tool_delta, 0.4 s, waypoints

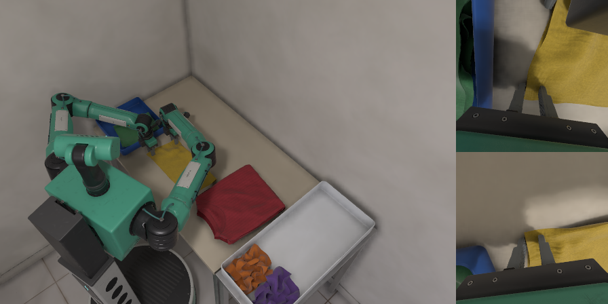R -285 1530 1270, 2 100 -3, 64 -4 -77, 24. L -399 1530 1196, 3 100 -4, 64 -5 -76, 25. Base. Camera 1543, 0 79 61, 100 0 0

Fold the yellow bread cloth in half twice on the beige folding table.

R500504504498500500496 L500505503498500501494 B500500500
